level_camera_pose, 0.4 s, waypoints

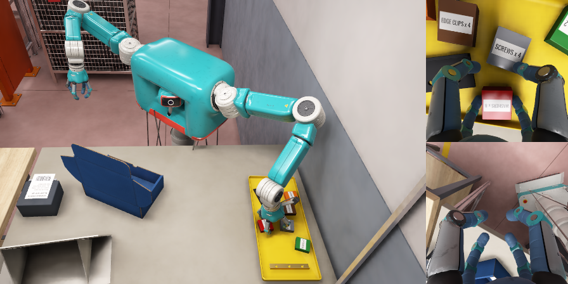R -538 896 1182, -8 99 -10, 99 7 -14, 39, tips 0 -26 123, 27 0 123, 0 26 123, -26 0 123. L 299 1036 650, 27 96 6, 82 -19 -54, 65, tips 0 39 123, 39 0 123, 0 -40 123, -40 0 123. Base. Camera 1061, 5 70 72, 100 -7 0
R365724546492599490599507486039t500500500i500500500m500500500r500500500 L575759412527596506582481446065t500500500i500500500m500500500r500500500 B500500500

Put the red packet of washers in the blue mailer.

Ri499500500 L575759412527596506582481446043t500492498i487500497m500514497r514500497
